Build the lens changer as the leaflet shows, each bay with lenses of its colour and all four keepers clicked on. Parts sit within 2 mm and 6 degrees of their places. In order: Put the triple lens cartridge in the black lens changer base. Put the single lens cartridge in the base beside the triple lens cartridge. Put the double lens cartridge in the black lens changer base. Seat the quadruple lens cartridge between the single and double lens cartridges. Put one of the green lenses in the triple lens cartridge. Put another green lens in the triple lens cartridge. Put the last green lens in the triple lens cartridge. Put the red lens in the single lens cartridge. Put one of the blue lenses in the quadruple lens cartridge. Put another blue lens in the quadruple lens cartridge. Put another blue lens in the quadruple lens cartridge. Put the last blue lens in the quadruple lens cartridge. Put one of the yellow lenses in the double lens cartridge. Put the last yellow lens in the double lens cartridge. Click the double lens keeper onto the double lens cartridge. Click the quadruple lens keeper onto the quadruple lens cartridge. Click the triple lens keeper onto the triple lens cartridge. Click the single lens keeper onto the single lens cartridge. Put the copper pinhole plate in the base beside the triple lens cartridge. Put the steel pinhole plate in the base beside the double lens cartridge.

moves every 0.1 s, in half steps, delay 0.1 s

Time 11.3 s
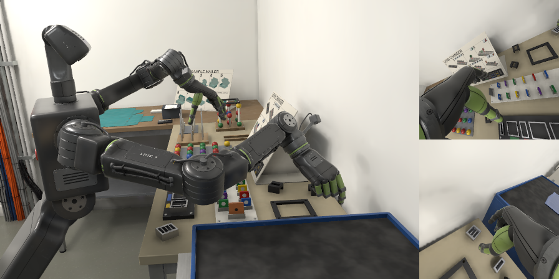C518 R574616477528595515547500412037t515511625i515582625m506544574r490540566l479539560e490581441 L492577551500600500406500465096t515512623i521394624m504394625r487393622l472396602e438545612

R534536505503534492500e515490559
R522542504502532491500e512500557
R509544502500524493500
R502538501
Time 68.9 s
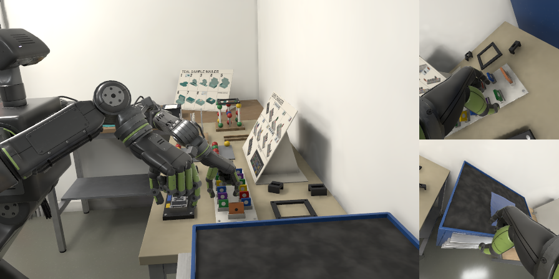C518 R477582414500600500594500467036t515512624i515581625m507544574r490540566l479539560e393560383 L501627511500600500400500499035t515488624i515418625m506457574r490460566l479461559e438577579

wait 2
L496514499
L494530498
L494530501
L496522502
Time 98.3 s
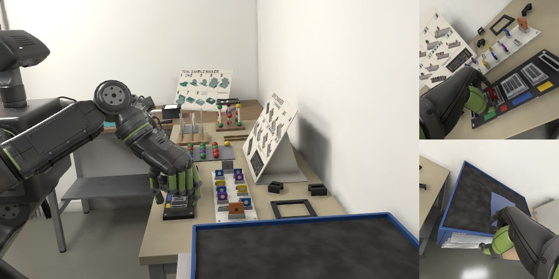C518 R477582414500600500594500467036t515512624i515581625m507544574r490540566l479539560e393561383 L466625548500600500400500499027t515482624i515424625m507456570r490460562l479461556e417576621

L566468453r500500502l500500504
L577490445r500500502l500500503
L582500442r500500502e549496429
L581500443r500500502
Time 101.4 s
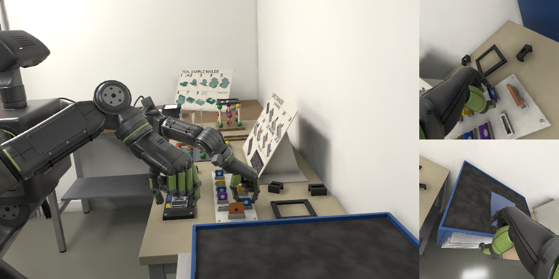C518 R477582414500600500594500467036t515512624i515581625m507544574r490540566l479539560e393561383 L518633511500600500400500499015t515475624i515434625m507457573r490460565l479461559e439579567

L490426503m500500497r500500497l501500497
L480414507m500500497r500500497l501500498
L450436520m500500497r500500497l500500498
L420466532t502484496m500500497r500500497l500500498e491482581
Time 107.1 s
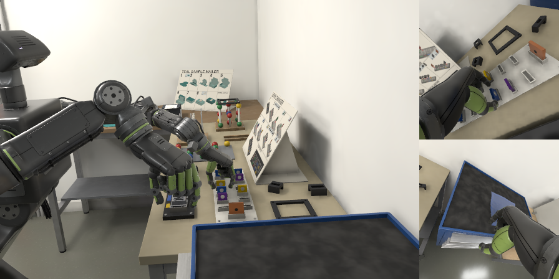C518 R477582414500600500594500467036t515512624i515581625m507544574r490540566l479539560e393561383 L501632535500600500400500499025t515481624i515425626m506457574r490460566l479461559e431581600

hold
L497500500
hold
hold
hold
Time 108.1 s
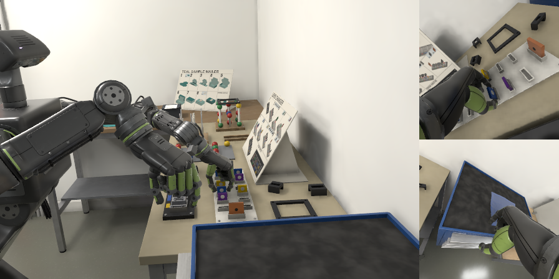C518 R477582414500600500594500467036t515512624i515581625m507544574r490540566l479539560e393561383 L501633535500600500400500499019t515477624i515431626m506457574r490460566l479461559e431581599

Lt500496500i500506500
Lt500498500i500504499
L498494503t501491498i502510497m500500498r500500498l500500498
L498476503t501485496i502516494m500500497r500500497
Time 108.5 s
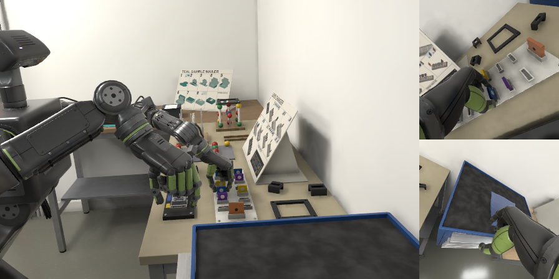C518 R477582414500600500594500467036t515512624i515581625m507544574r490540566l479539560e393561383 L501633535500600500400500499016t515476625i515434626m506457574r490460566l479461559e431581600

L496454502t501483495i502517494m500500497l501500497
L490426500t501482495i502517494m500500497r500500497
L477414500i503516495m500500497r500500497l501499498
L446434499m500500497r500500497l500500498e493468520
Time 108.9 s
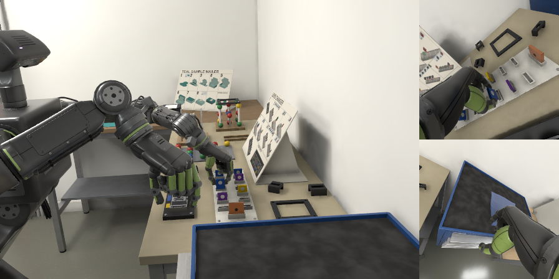C518 R477582414500600500594500467036t515512624i515581625m507544574r490540566l479539560e393561383 L500624535500600500400500499014t515475624i515436625m506457571r490460563l479461557e432577600

L414468497m500500497r500500497l500500498e485482529
L404488500e482490534
L407498500t502482496i502517495m500500497r500499497l500499498
L418502498
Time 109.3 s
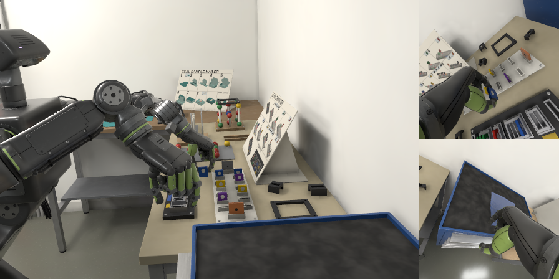C518 R477583414500600500594500467036t515512624i515581625m507544574r490540566l479539560e393562383 L482615534501600500400501499014t514475624i516436625m506456567r490460559l479460554e428572608

L431502498m500500497l500499498
L446508499m500499498r499499498
L460512500
L476514502
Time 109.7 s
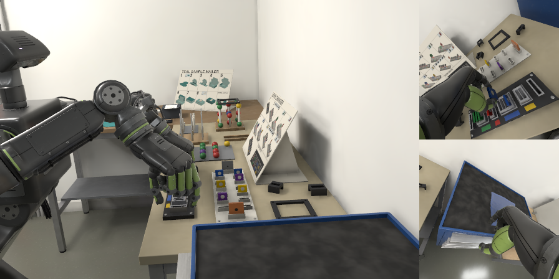C518 R477582414500600500594500467036t515512624i515581625m507544574r490540566l479539560e393561383 L468616534501600500400501499014t515475624i515435626m506456564r490458557l478459552e426573610

L489514502m500499499r500498499l500499499
L494508501
hold
hold
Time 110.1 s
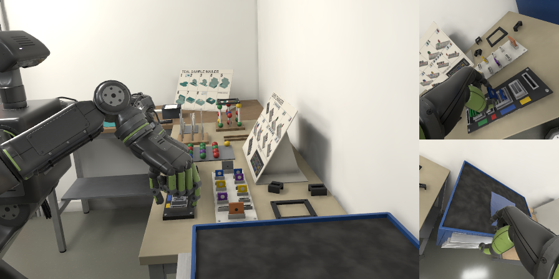C518 R477582414500600500594500467036t515512624i515581625m507544574r490540566l479539560e393561383 L466619534500600500400500499015t515474624i515435626m506455563r490457556l478458551e426575610

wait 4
L497506500
L498514499
L498518499t503483495
L499518502
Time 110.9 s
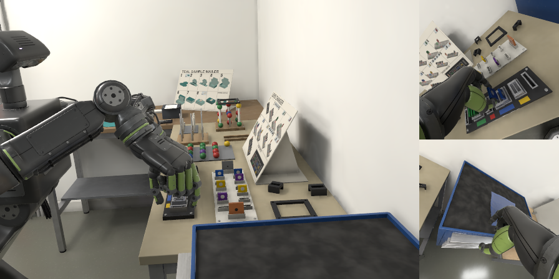C518 R477582414500600500594500467036t515512624i515581625m507544574r490540566l479539560e393561383 L466621533500600500400500499015t515474624i515435626m506455563r490457555l478458551e426576610

L499518502
L498518503e500504497
L496520502
L499520502
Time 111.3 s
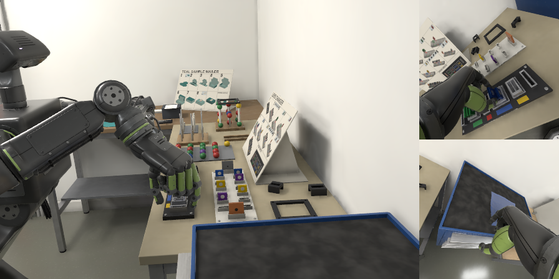C518 R477582414500600500594500467036t515512624i515581625m507544574r490540566l479539560e393561383 L466625533500600500400500499015t516474624i515435626m506455563r490457555l478458551e426578610

L499522502
L499518502
L498510503
hold
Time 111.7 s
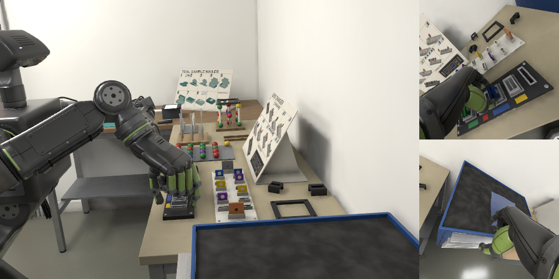C518 R477582414500600500594500467036t515512624i515581625m507544574r490540566l479539560e393561383 L466630533500600500400500499015t516475624i515435626m506455563r490457555l478458551e426580610

hold
L498504503t500491498i501509498
Lt500501500i500501500
Lt500502500i500498500
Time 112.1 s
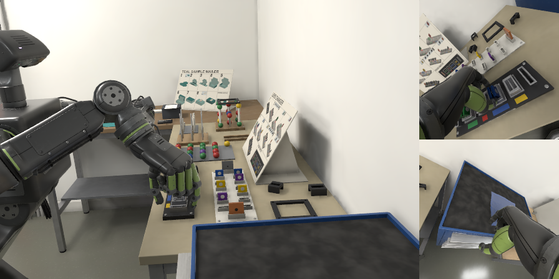C518 R477582414500600500594500467036t515512624i515581625m507544574r490540566l479539560e393561383 L466630533501600500400501499015t516475624i515435626m506455563r490457555l478458551e425580610

Lt500504500i500496500
Lt500506500i500490500m500500502r500501502l500501501
L498498503t500507500i500489500m500501506r500504504l501503503
L499480502t500502500i500490500r500501505l500501504
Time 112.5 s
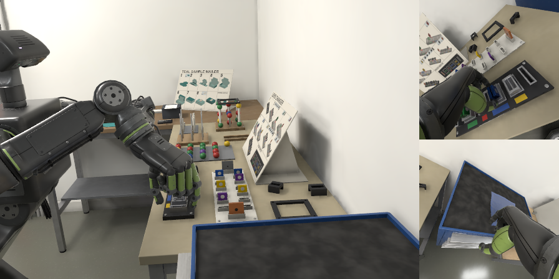C518 R477582414500600500594500467036t515512624i515581625m507544574r490540566l479539560e393561383 L466630533500600500400500499026t515482624i515426626m506455565r490458557l478459552e425580610

L502456504i500498500m500500506r500501503l500501503
L517446523t500498500i500502500m500500505r500499505l501501505
L535450547m500501505
L551468564l501500504e475476536
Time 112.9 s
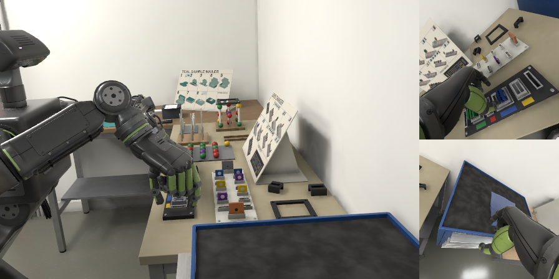C518 R477582414500600500594500467036t515512624i515581625m507544574r490540566l479539560e393561383 L469622537500600500400500499026t516481624i515424626m506456572r490459562l479461557e425577612

L560490573r500500502
L563500579m500500501
L563500579r500501501
L562500577r500501501
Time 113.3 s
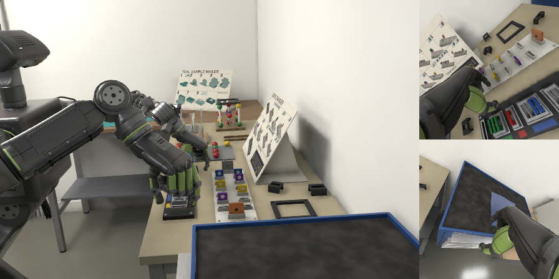C518 R477582414500600500594500467036t515512624i515581625m507544574r490540566l479539560e393561383 L485620555500600500400500499025t515481624i515425626m506457574r490459565l479461560e418574620

L560502576
L557506571
L551512562e499498502
L534528544
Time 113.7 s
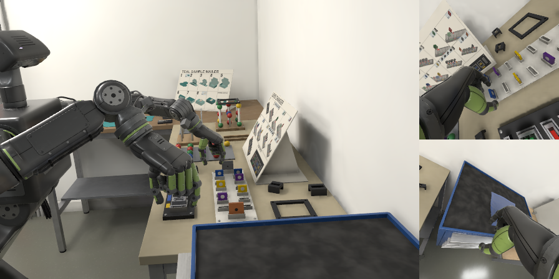C518 R477582414500600500594500467036t515512624i515581625m507544574r490540566l479539560e393561383 L498622570499600500400499500025t515481624i515425626m506457574r490460566l479461560e416574622

L518542526
L504544511
L500536503
L498526499
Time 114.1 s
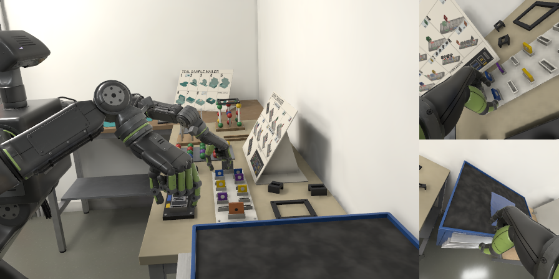C518 R477582414500600500594500467036t515512624i515581625m507544574r490540566l479539560e393561383 L500630573500600500400500500025t515481624i515425626m506457574r490460566l479461560e416577622

L497516500
hold
L497500500
hold
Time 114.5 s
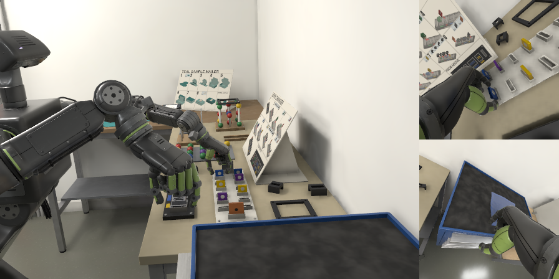C518 R477582414500600500594500467036t515512624i515581625m507544574r490540566l479539560e393561383 L500633573500600500400500499025t515481624i515425626m506457574r490460566l479461560e416579622

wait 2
L497500500t500495500i500505500
hold
L497500500i500505500
Lt500496500i500506500
L497498500
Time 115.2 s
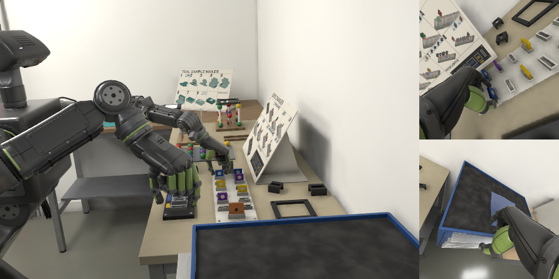C518 R477582414500600500594500467036t515512624i515581625m507544574r490540566l479539560e393561383 L500634573500600500400500499018t516477624i515430626m506457574r490460566l479461560e416579622

Lt500496500i500506500
Li500504499
L499494502t500491498i501510497m500500498r500500498l500500498
L499474502t501484496i502516495m500500497r500500497
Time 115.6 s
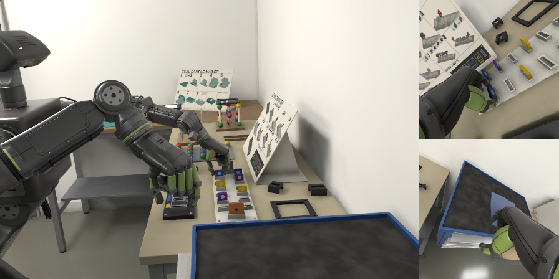C518 R477582414500600500594500467036t515512624i515581625m507544574r490540566l479539560e393561383 L500633572500600500400500499015t516475625i515434626m506457574r490460566l479461560e416579622

L497450500t501483495i502516495m500500497r500500497l501500497
L490424493t501482495i502517495m500500497r500500497
L481412483m500500497r500500497l501500498
L459436458m500500497r500500497l500500498e503472500
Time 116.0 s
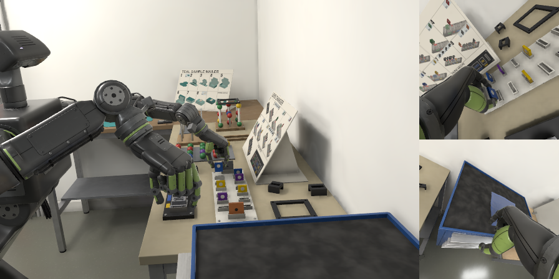C518 R477582414500600500594500467036t515512624i515581625m507544574r490540566l479539560e393561383 L499621571500600500400500499013t515474624i515434625m506456570r490460562l479461556e416574623

L437470434m500500497r500500497l500500498e505478496
L427492424e510492490
L424498422i503518494m500500497r500499497l500499498
L429500425
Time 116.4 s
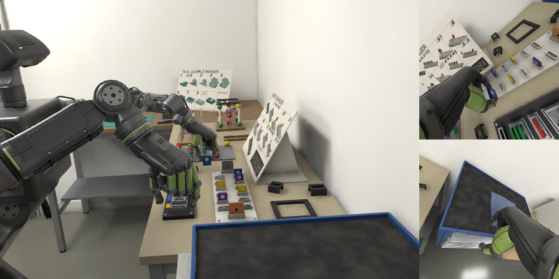C518 R477582414500600500594500467036t515512624i515581625m507544574r490540566l479539560e393561383 L485615557501600500400501499013t515474624i515434625m507456567r490460559l479461554e417572621

L433500429m500500497l500499498
L441498439
L449500448i503517495m500499498r499499499l500499499
L459506461
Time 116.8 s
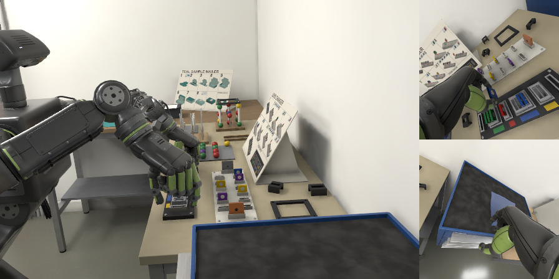C518 R477582414500600500594500467036t515512624i515581625m507544574r490540566l479539560e393561383 L473615544501600500400501499014t515474624i515435625m507456564r490459557l479459552e421572617

L469512471e515502481
L481514483r500498499l500499499e510502487
L490512493e505504494
hold
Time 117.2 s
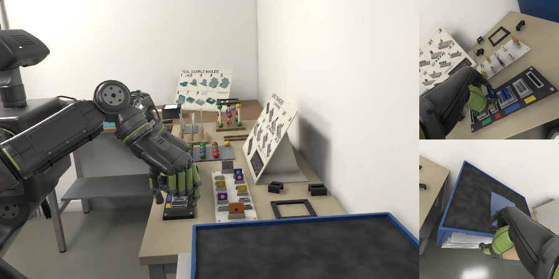C518 R477582414500600500594500467036t515512624i515581625m507544574r490540566l479539560e393561383 L466618537500600500400500499014t515474624i515434625m507455563r490457556l478458551e424573613

L498500503
hold
hold
L499498502
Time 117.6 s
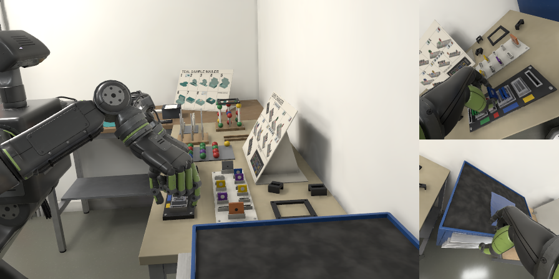C518 R477582414500600500594500467036t515512624i515581625m507544574r490540566l479539560e393561383 L466619537500600500400500499014t515474624i515434625m507455563r490457556l478458551e424573613

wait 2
L497506500
L498514499
L498518499
L499520502
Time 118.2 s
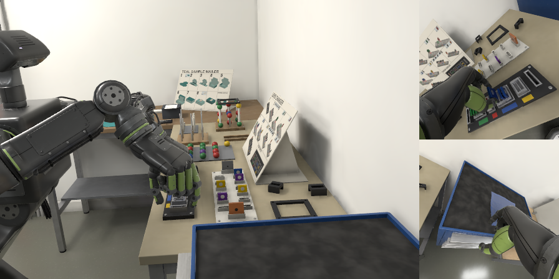C518 R477582414500600500594500467036t515512624i515581625m507544574r490540566l479539560e393561383 L466621536500600500400500499014t515474624i515434625m507455563r490457556l478458551e424574613

L498520503
L498518503
L499520502
L499522502
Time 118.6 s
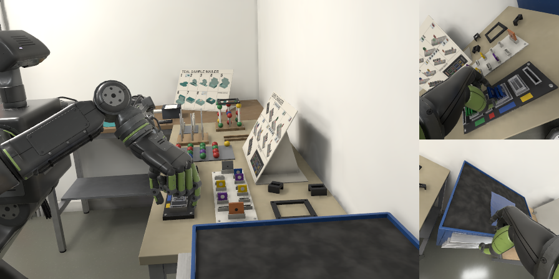C518 R477582414500600500594500467036t515512624i515581625m507544574r490540566l479539560e393561383 L466626536500600500400500499014t515474624i515434625m507455563r490457556l478458551e424578613

L496522502
L496518502
L499510502
hold
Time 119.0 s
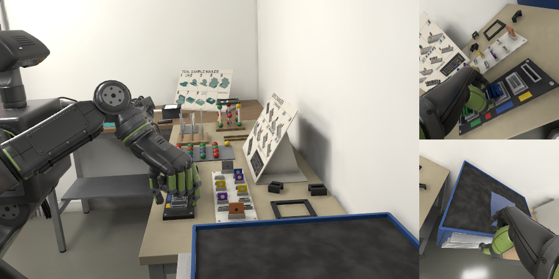C518 R477582414500600500594500467036t515512624i515581625m507544574r490540566l479539560e393561383 L466630536501600500400501499014t515474624i515435625m507455563r490457556l478458551e424580613

hold
hold
Lt501491498i501508498
L496506502t500499500i500499500
